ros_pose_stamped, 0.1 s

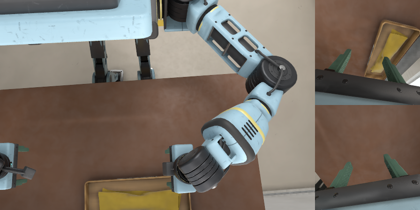R 523 -236 121, 0 0 -100, 100 -1 0, 77. L 551 187 142, 1 -25 -97, 100 0 1, 77. Base. Camera 527 155 893, -20 1 -98, 5 100 0
right_pose: {position: {x: 0.5225, y: -0.2359, z: 0.1209}, orientation: {x: 0.709, y: 0.705, z: -0.001, w: 0.001}}
right_gripper: {position: 0.0771}
left_pose: {position: {x: 0.5505, y: 0.1872, z: 0.1417}, orientation: {x: 0.703, y: 0.700, z: -0.089, w: 0.093}}
left_gripper: {position: 0.0771}
base: {forward: 0.0000, left: 0.0000, turn_left: 0.000}

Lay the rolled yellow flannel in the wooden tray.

right_pose: {position: {x: 0.5224, y: -0.2357, z: 0.1210}, orientation: {x: 0.709, y: 0.705, z: -0.001, w: 0.002}}
left_pose: {position: {x: 0.5215, y: 0.2146, z: 0.1536}, orientation: {x: 0.702, y: 0.701, z: -0.091, w: 0.091}}
left_gripper: {position: 0.0796}
